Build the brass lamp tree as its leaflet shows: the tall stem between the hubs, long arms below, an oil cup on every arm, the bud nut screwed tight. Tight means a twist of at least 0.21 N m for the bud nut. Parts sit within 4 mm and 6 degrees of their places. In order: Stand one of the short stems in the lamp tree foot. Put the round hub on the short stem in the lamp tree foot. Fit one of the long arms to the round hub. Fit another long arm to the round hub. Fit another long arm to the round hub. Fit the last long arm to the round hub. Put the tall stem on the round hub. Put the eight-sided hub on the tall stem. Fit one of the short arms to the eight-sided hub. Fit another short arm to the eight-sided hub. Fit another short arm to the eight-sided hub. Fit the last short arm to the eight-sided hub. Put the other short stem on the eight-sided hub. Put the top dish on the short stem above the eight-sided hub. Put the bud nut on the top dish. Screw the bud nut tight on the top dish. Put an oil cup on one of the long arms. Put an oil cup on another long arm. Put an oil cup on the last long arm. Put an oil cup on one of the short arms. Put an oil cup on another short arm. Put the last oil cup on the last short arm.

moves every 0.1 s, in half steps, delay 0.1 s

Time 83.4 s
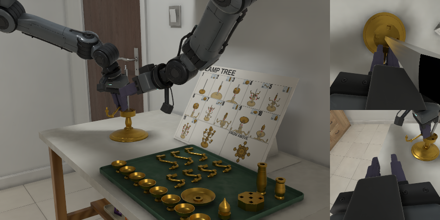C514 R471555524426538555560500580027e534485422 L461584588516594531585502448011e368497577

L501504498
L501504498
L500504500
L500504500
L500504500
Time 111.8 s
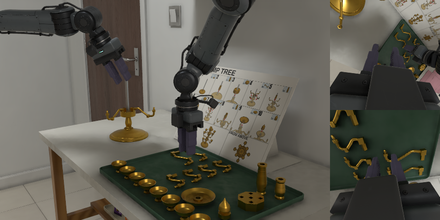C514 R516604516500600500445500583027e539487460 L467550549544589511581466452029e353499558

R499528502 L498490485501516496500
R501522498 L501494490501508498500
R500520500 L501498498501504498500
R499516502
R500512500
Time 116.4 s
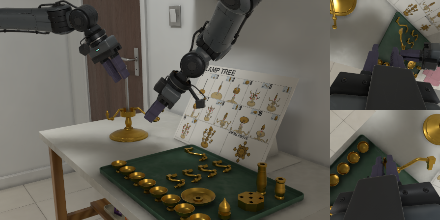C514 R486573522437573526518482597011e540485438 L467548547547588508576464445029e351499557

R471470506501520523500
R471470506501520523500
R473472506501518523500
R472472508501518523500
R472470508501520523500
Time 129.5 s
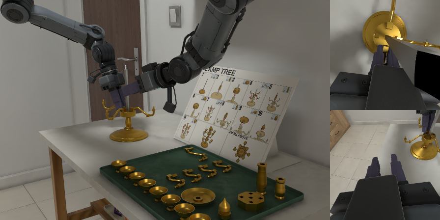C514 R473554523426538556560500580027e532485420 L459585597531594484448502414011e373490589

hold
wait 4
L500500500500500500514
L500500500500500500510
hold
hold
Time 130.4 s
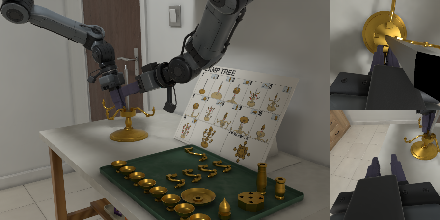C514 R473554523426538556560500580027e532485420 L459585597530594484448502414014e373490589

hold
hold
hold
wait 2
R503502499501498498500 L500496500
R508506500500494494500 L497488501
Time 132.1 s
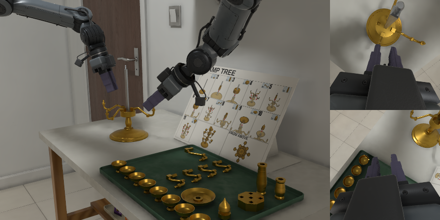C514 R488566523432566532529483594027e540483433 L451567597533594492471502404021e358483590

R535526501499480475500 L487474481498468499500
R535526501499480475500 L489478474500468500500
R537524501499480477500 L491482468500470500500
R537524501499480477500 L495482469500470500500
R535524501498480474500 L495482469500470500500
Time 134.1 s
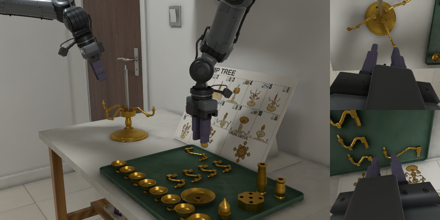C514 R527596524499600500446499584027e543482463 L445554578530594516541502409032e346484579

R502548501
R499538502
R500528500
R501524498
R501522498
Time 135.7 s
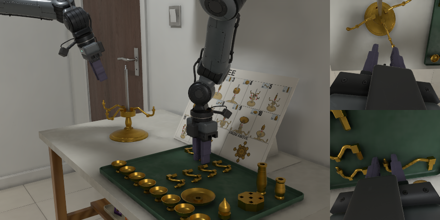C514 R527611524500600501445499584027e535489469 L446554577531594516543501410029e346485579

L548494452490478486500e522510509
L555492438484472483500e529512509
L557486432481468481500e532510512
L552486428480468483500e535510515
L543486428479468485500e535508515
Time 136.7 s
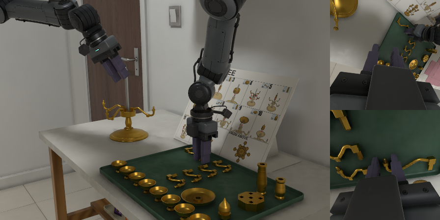C514 R527611524500600501445499584027e535488469 L467548547547588508576465445029e361489585

hold
hold
R500500500500500500473
hold
hold
hold
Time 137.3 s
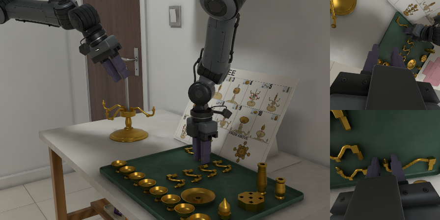C514 R527611524500600501445499584017e535488469 L467548546547588508576465446029e361490584

hold
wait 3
R500498500
R500494500
R502486501
R502474501
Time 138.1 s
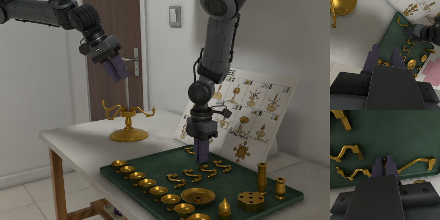C514 R527611524500600501445499584011e536488469 L467548546547588508576465446029e361490584

R500462500 L500500500
R497454501
R492456500500504506500
R484460499501508511500
R473466498500514515500
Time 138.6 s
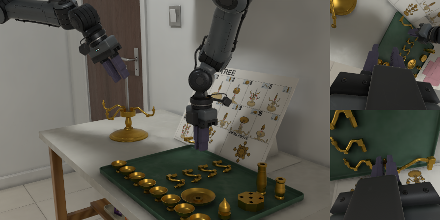C514 R526601524499600501446498584011e541484464 L467548546547588508576465446029e361490584

R465472498500518521500
R461476498499518523500
R460476500501518523500
R460474500501520523500
R460474500501520523500
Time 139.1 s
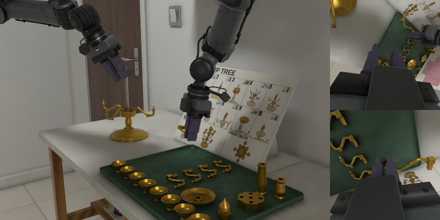C514 R516592524478598504464488592011e542484458 L467548546547588508576465446029e361490584

R461474498501520523500
R461474498501520523500
R460474500501518525500
R462474501501518525500
R462472501501520523500
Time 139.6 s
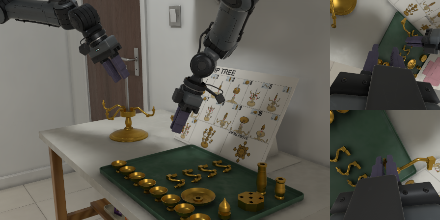C514 R505584524458590510485482597011e542484451 L467548546547588508576465446029e361490584

R462472501501520523500
R462472501501520523500
R462472501501520523500
R462472501501520523500
R462472501501520523500
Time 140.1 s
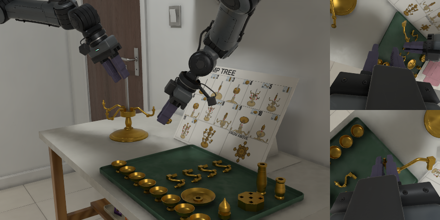C514 R495577524443580520506480598011e541485445 L467548546547588508576465446029e361490584

R462472501501518523500
R464472501501518523500
R465472499501520523500
R464470501501520523500
R464470501501520523500
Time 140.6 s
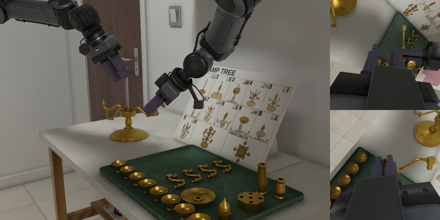C514 R484568524431564533531485594011e537487434 L467548546547588508576464446029e361490584

R463472503501520523500
R466472502501520523500
R466472502501520523500e486502471
R465472504501518523500
R465476504502518521500
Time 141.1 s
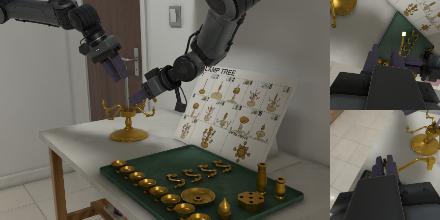C514 R475560525426548547551493586011e532488426 L467548546547588508576464446029e361490584

R464486510501514517500
R462496513500510513500
R464504522500506506500
R466512523
R472514523
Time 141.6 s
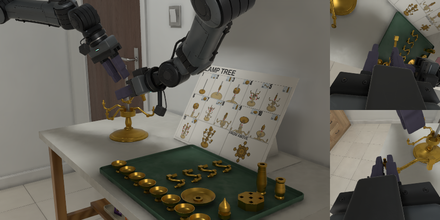C514 R465558529426539555560500580011e527492425 L467548546547588508576465446029e361490584

R478510516
R487506508
R495502503
hold
R500500500502500501500
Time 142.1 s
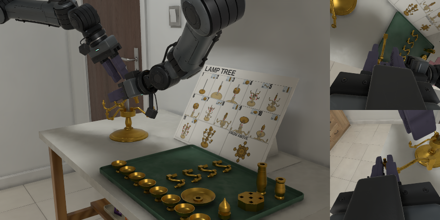C514 R460561532426539555560500580011e524495428 L467548546547588508576465446029e361490584

hold
hold
hold
L502502501
L504510501
L508516500
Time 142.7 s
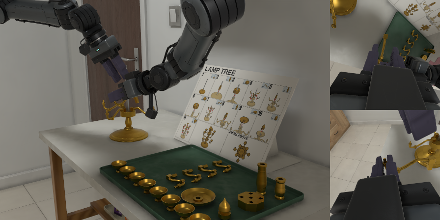C514 R460561532426538555560500580011e523495428 L467549547547588508576465446029e362490584

L514524502501500498500e515502507
L518530503
L520532504
L518534502500498500500
L518534503
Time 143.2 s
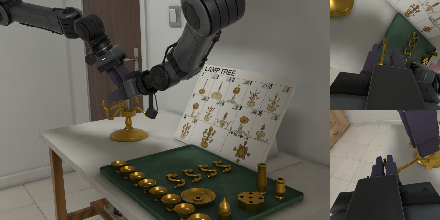C514 R460561532426538555560500580011e524495428 L472558547547588508576464446029e366492584

L518532503503500499500
L514524502
L510516501500498500500
L506510502
hold
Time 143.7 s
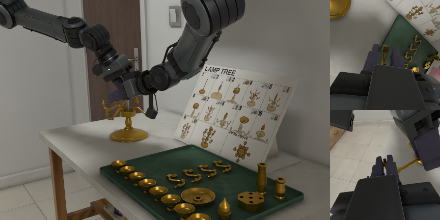C514 R460561532426538555560500580011e524495428 L475564548547588510577464447029e370494582

hold
L501500498
hold
L500500500
L500500500501500498471
L500500500
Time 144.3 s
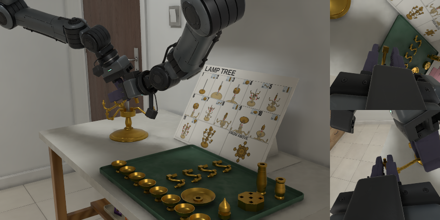C514 R460561532426538555560500580011e524495428 L476564548547588510577464447029e370494582

hold
hold
hold
hold
hold
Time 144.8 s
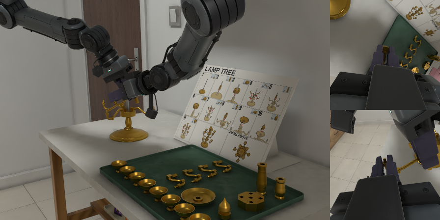C514 R460561532426538555560500580011e524495428 L476564548548587510576464446012e370494582

hold
hold
hold
R500500500500500500516
hold
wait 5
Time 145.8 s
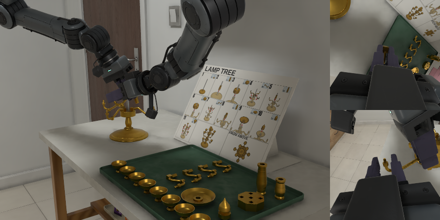C514 R460561532426538555560500580027e524495428 L476564548548587510576464447011e370494582

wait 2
R503498499
R511496493
R519492487
R527486481
R533482475
R536482473 L497500503501502503500
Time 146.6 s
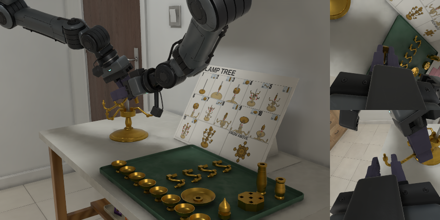C514 R465558529426538555560500580027e526493426 L476564548548587510576464447011e370494582

R536484473 L491500508503506505500
R527484479 L482500517506512506500e495486517
R521488486 L471500527512518510500
R511494493 L462500536514524515500
R504498495 L458500539516526515500
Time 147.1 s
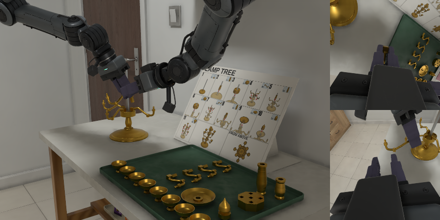C514 R473554523426538555560500580027e531486419 L469564554542590511570475433011e367490586

L455502543518526516500
L455502543517526518500
L460500542516528515500e492476525
L462500543517528514500
L464502541513530512500
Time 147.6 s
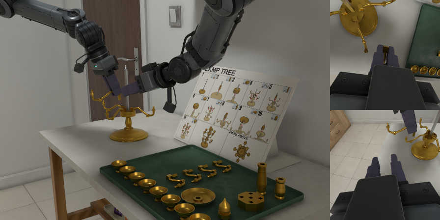C514 R473554523426538555560500580027e531486419 L458564565533593517552497415011e364483593

R500500500 L469502539508532509500
L475502540503534503500
L477502541500536500500
L481502542500536500500
L484502539500536500500
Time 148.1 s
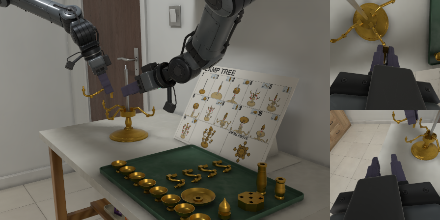C514 R473554523426538555560500580027e531486419 L451565575534594510524502403011e359475598

L486502538500536500500
L487502536500536500500
L491502535500536500500e503474516
L494504534500536500500
L498502533500536500500
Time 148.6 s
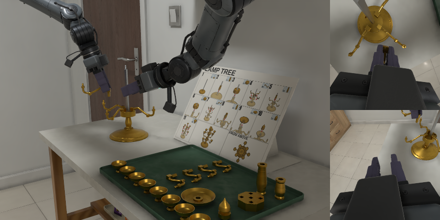C514 R473554523426538555560500580027e531486419 L448565586536593498489502401011e356467602

L495502530499536502500
L499502531500536500500
L501502530500536500500
L504502526500536500500
L507502525500532500500
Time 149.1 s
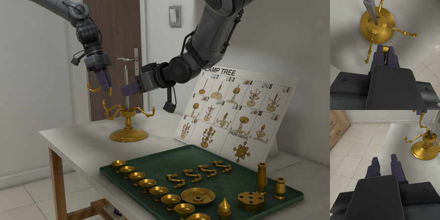C514 R473554523426538555560500580027e531486419 L448566594533593486455502411011e360465605

L505500516499520502500
hold
hold
R500500500
L499500504501502498500
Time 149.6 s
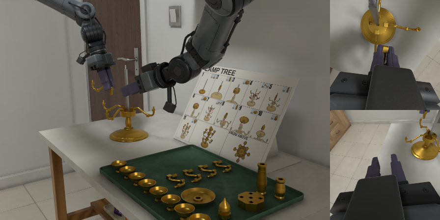C514 R473554523426538555560500580027e531486419 L449566596530594481444501417011e364465606

L502502513501516498500
L508502521500530500500
L513500525501534503500
L514502523502536501500
L514504521500536500500
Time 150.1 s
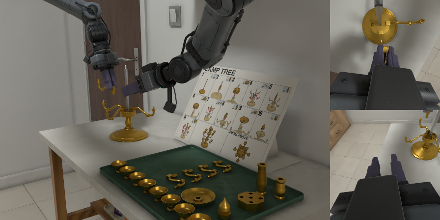C514 R473554523426538555560500580027e531486419 L451567602525594475425502434011e372465609

L516502522500536500500
L519500520500536500500
L517502518499536502500
L518502516499536502500
L522502515502536501500
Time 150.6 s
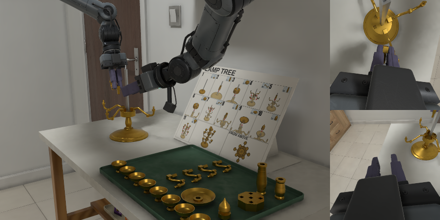C514 R473554523426538555560500580027e531486419 L455568606515593468408501461011e384465610

L524502512502536501500
L524502510500536500500
L525504508500536500500
L525504506500536500500
L528502504500536500500
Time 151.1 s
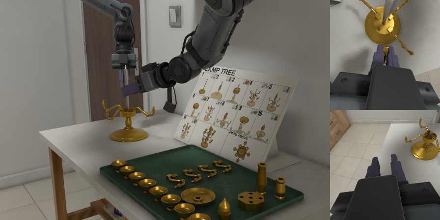C514 R473554523426538555560500580027e531486419 L462569609504593464400502495011e403464610

L527500502502536501500
L525500499502536501500
L522502496500536500500
L523504493500536500500
L524504491500536500500
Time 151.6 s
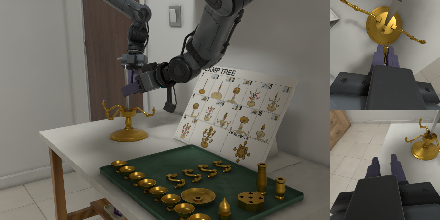C514 R473554523426538555560500580027e531486419 L469569609490593465406502533011e426463603

L518508489500532500500
L511512485502524501500
L499518477502516501500
L490526472500508500500
L485530474
